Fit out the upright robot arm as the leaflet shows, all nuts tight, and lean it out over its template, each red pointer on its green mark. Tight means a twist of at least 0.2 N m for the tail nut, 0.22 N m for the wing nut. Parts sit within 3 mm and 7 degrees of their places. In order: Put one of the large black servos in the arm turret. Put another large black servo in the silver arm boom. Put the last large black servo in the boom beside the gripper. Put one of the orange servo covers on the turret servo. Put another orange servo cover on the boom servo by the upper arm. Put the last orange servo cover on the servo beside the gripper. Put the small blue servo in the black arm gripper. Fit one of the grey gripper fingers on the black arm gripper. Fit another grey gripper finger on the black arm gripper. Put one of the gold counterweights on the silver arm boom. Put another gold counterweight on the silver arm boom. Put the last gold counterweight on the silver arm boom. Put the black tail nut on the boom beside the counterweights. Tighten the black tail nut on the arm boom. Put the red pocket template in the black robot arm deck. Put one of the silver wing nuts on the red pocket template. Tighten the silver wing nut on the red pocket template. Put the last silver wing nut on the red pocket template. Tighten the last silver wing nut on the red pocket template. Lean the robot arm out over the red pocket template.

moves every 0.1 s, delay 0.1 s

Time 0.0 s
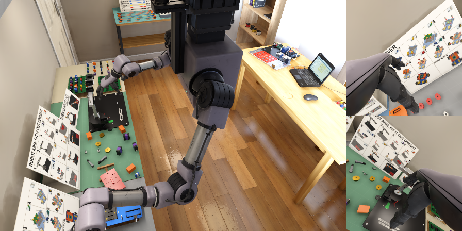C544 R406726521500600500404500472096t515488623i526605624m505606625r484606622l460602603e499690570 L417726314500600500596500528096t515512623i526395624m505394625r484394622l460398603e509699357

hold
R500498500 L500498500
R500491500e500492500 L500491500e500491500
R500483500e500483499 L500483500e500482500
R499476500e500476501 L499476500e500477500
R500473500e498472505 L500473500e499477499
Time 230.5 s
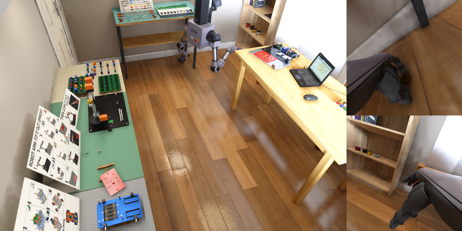C544 R710877925521586546587462531096t515488623i526605624m505606625r484606622l460602603e620888856 L526992999500600500552500414016t516476608i523433610m505457574r489460566l473463559e519884985

L500501500t500499499i500503498m500500499r500500499l500499499
Lt500495498i499506497m500500497r500500497l500500498
Lt501492498i500507497l500500497
L501501499m500500497r500500497
L500502500t501492498i499508497m500500497r500500497l500500498
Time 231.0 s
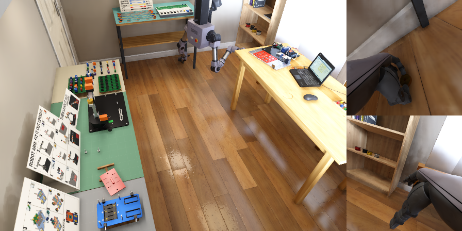C544 R710877925521586546587462531096t515488623i526605624m505606625r484606622l460602603e620888856 L526992999500600500552500414015t515475608i523435609m505457572r489460564l473463557e520884985

Lm500500497l500500498
Lm500500497r500500497l500500498
Lm500500497r500500497l500500498
hold
Lm500500497r500499497l500499498
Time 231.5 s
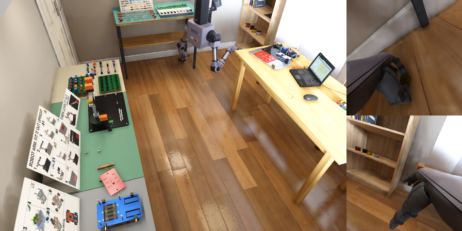C544 R710878925521586546587462531096t515488623i526605624m505606625r484606622l460602603e620888856 L526992999500600500552500414014t515475608i523435609m505457567r489460559l473463554e520884985

hold
L500500500
L500498500m500499498r500499499l500499499
L500496500
L500493500
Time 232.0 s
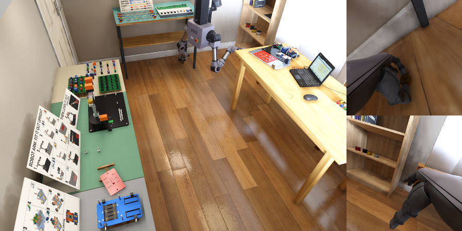C544 R710878925521586546587462531096t515488623i526605624m505606625r484606622l460602603e620888856 L526991999500600500552499415014t515475608i523435609m505456564r488458556l473461552e519884985

L500491500
L500491501501500500500r500499500l500499499
L500490500
L500490500
L500490500
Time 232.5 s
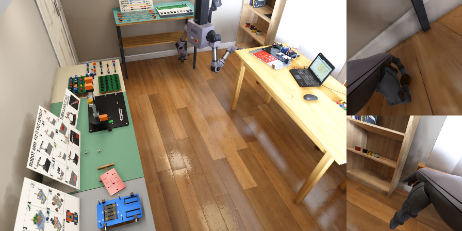C544 R710877925521586546587462531096t515488623i526605624m505606625r484606622l460602603e620888856 L526987999500600500552500414015t515475608i523435609m505456563r488457556l472460551e515882984

L500493500
L500496500
hold
hold
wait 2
L500500500
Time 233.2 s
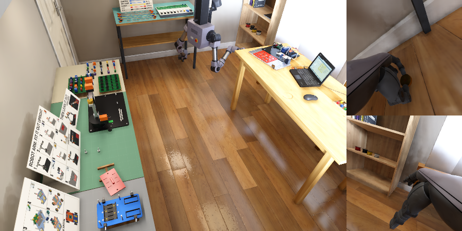C544 R710877925521586546587462531096t515488623i526605624m505606625r484606622l460602603e620888856 L526984999500600500552500414015t515475609i523435609m505456563r488457556l472460551e512881983

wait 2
B499500501
B496499508
L500500499 B491497520
B485495533
B480493544
B475492554
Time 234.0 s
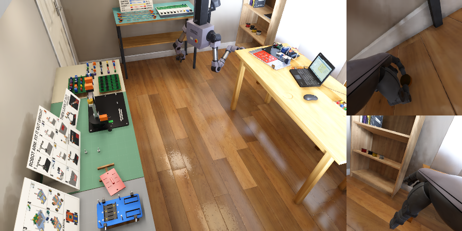C544 R706877931518586548585462537096t515488623i526605624m505606625r484606622l460602603e621888856 L514984999500600500558500418015t515475609i523435609m505456563r488457556l472460551e506881977

B471490564
B467489571
B466488575
B464488578
B464487578
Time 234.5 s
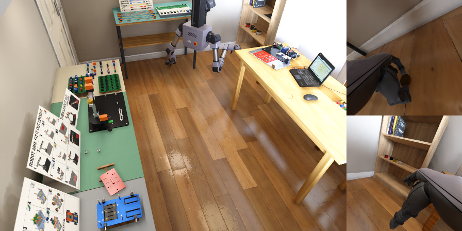C544 R688878949505586550573462557096t515488623i526605624m505606625r484606622l460602603e625889856 L472984999500600500576500435015t515475609i523435609m505456563r488457556l472460551e484881945

B466488575
B467488573
B469489568
B472490561
B477492551
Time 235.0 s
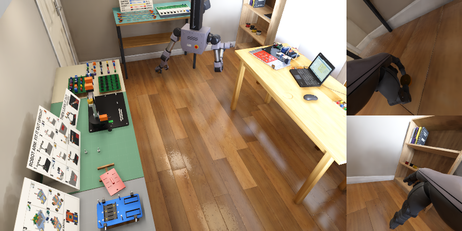C544 R665878963492586550555462575096t515488623i526605624m505606625r484606622l460602603e629889856 L439984970500600500591500458015t515475609i523435609m505456563r488457556l472460551e469881904

L501500502 B482494540
B487496528
B493498515
B497500506
Lt502492497i499508497 B494500502
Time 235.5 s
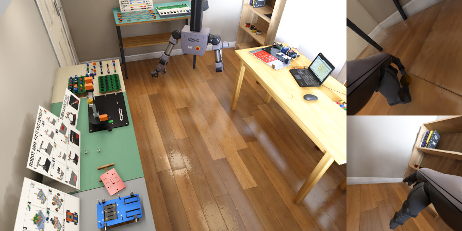C544 R655878966486586549546462580096t515488623i526605624m505606625r484606622l460602603e632888857 L429984948500600500595500469015t515475609i523435609m505456563r488457556l472460551e467881882

B487500504
L499500497499500500500 B479500508
L498501491 B471500512
B464499514
Lt502493497i500507497 B457499517
